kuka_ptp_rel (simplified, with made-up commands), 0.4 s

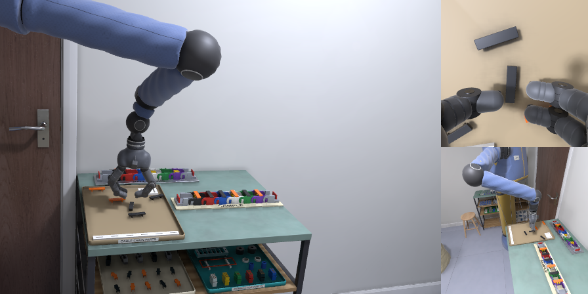R joints 74 59 -107 114 -64 -17 14, 566 -353 49, -2 4 -100, -61 79 5, 24, tips 0 -24 159, 15 22 160, -15 23 160. Torso joints 903. Base. Camera -619 -1371 717, 83 48 -29, 52 -85 10

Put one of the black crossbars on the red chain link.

PTP_REL {A1 -0.40, A2 0.09, A3 -0.07, A4 -0.21, A5 0.43, A6 -0.23, A7 -0.40}
GRIP(23.4)
